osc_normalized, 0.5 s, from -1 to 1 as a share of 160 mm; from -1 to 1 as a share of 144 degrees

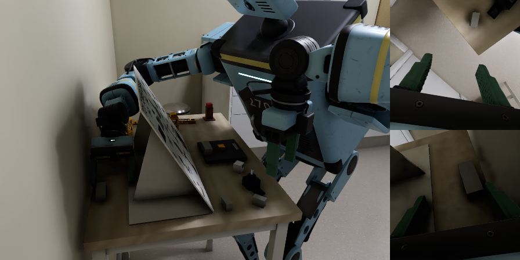R 587 -122 20, 40 74 -55, 88 -47 1, 86. L 363 223 154, -1 1 -100, -98 -18 1, 66. Base. Camera 825 533 456, -56 -72 -40, -79 61 1

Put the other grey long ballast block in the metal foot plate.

[0.037, 0.061, -0.001, 0.000, 0.000, 0.000, -0.55, 0.000, 0.000, 0.000, 0.000, 0.000, 0.000, -0.21, 0.000, 0.000, 0.000]
